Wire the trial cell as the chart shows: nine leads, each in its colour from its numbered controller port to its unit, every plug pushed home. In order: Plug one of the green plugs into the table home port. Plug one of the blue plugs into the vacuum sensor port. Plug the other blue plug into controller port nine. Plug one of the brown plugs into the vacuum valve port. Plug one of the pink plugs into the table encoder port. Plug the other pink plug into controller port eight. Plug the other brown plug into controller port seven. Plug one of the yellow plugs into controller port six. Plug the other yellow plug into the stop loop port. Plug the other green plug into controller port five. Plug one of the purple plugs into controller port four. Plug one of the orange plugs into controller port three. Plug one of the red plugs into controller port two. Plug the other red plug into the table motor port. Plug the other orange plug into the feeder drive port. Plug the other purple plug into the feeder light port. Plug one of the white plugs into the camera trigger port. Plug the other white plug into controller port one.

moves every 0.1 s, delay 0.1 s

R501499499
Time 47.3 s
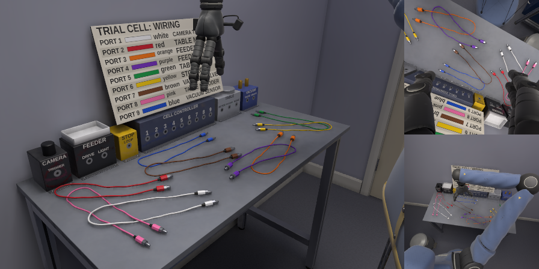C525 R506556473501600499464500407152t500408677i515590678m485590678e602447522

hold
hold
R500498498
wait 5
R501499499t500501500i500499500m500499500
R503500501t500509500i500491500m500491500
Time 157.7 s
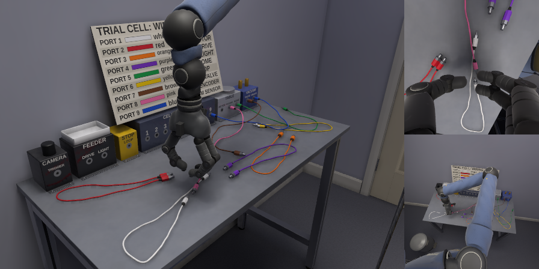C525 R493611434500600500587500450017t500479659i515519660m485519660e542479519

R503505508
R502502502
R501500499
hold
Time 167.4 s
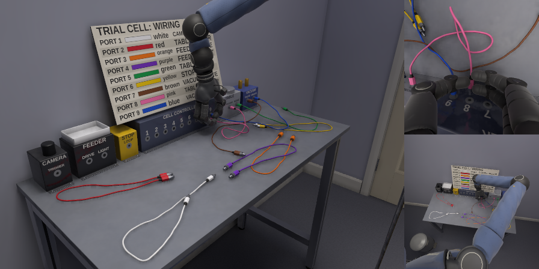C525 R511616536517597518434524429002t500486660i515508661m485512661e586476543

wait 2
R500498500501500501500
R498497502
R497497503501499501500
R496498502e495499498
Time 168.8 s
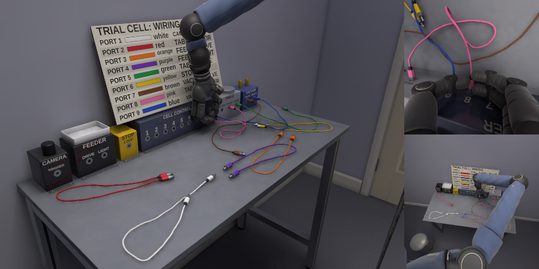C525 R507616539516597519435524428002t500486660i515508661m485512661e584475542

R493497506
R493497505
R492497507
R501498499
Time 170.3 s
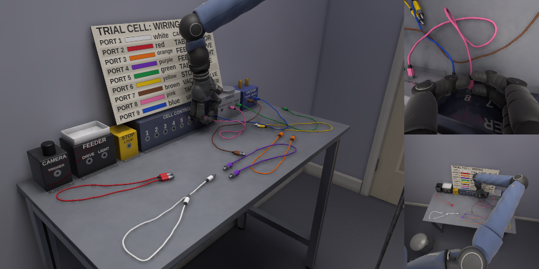C525 R506616540515597519435524428002t500486659i515508661m485512661e584475542

R501497498t500492499i500512499m500508499
Rt500491500i500512500m500509500
R501497497t500494501i500507501m500507501
R501494496t500499500m500503500
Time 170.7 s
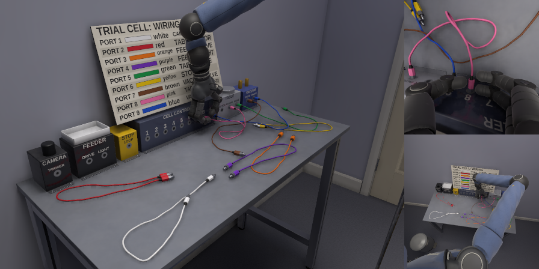C525 R506615540515597519435524428020t500478658i515520660m485521660e584475542

R502490495m500499500
R506490492t500501500m500499500
R510492489500499500500
R515490483499494500500
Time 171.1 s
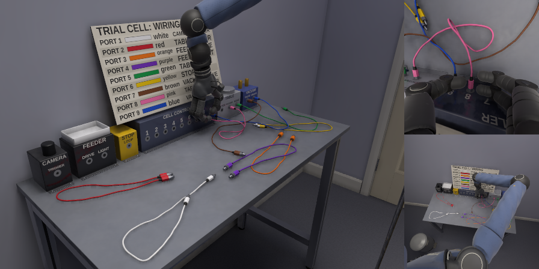C525 R509612537515597519435524428020t500478658i515520660m485520660e587474543

R518487479499489500500
R516488478499481500500e518491505
R511491481498473500500
R505494484497466500500
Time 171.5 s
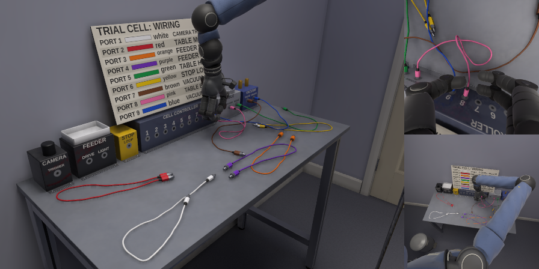C525 R515607528508597521458522412020t500479658i515520660m485520660e595470545

R503497486497461500500
R502499486497459500500e522499505
R502499486497459500500e523501505
R502498485497458500500e529511506
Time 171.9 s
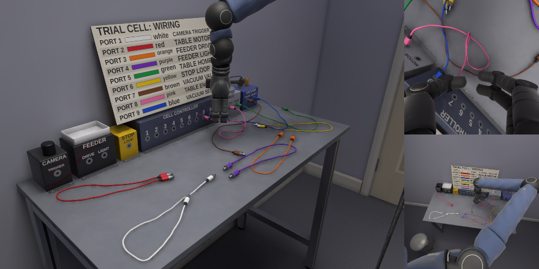C525 R515607522496598518517518403020t500479658i515520660m485520660e604470547

R505498484497458499500
R508498481497458498500
R509498478497458498500
R511499477497458498500e516501502
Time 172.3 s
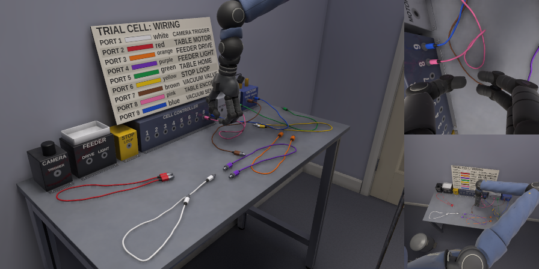C525 R518607514490599509573513433020t500479658i515520660m485520660e613473549

R511499477498458497500e510501501
R510498476499458497500e509509502
R510499477499458497500
R511499477499458497500
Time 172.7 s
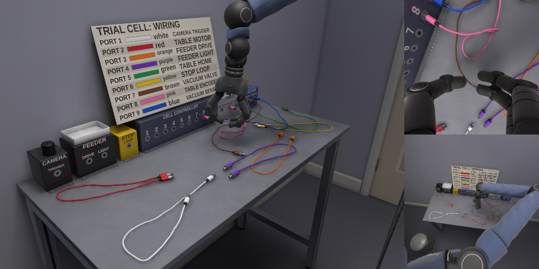C525 R523607504491600501599509490020t500479658i515520660m485520660e616474549

R511500476500458496500
R510498476501458497500e488496498
R509498476501458497500e486493498
R510499476501460497500
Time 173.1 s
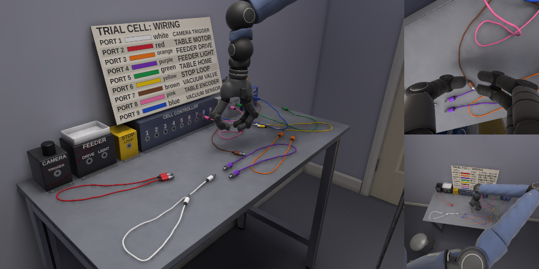C525 R527607494496600498585504552020t500479658i515520660m485520660e611473549

R510501477502464497500
R509506479502470498500
R507508482501477499500
R506508487501486499500
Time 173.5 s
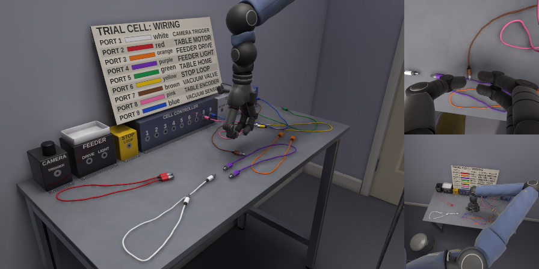C525 R531610486499600499552501585020t500479658i515520660m485520660e604473547

R505507491500493499500e500516501
R503505494500497500500
R502503497
hold
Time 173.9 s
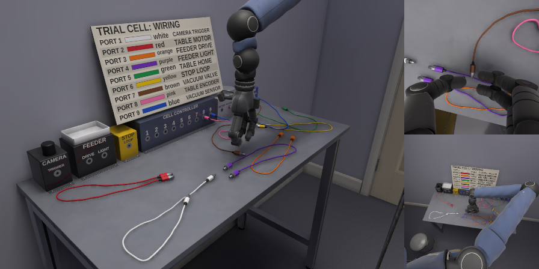C525 R532613483500600500546500589020t500479658i515520660m485520660e604477547

hold
hold
R495507502
R490516505
R491520505
